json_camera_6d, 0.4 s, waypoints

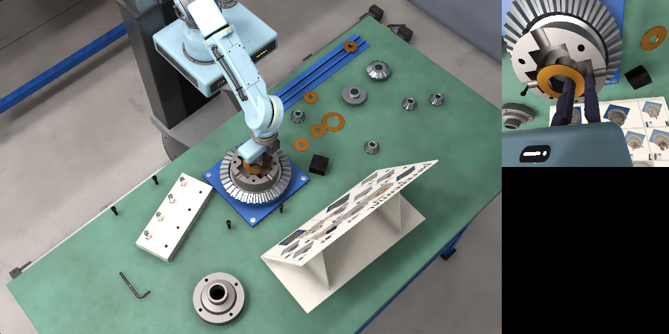R 39 -38 1565, 4 49 87, 75 -59 30, 16. Base. Camera 1453, -4 -49 -87
{"arm": {"position": [0.039, -0.038, 1.565], "rotation": [-0.664, -0.640, 0.386, 0.747, -0.594, 0.300], "gripper": 0.016}, "base": [0.000, 0.000, 0.000]}

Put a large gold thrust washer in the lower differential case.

{"arm": {"position": [0.038, -0.034, 1.570], "rotation": [-0.664, -0.640, 0.386, 0.747, -0.593, 0.301], "gripper": 0.010}, "base": [0.000, 0.000, 0.000]}
